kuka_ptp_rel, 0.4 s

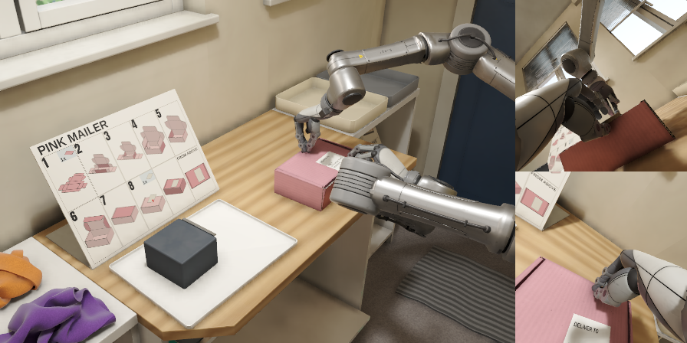R joints 111 36 -103 65 -90 62 -115, 763 -36 891, -1 1 -100, 98 -17 -2, 0, tips 18 46 134, 26 54 135, 6 53 134, -11 47 60. L joints 93 28 -113 121 -13 -115 125, 614 -38 887, 90 -3 -44, -44 1 -90, 16, tips 16 -34 134, 25 -67 136, 7 -66 136, -11 -44 71. Torso joints 505. Base. Camera 169 1100 1591, 48 -71 -52, -83 -56 0

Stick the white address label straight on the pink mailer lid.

L: GRIP(0.9)
L: SET_thumb({thumb_x 0.9, thumb_y -5.2, thumb_z 0.0})
L: SET_index({index_x 0.1, index_y 7.5, index_z -0.4})
L: SET_middle({middle_x 0.0, middle_y 7.7, middle_z -0.4})
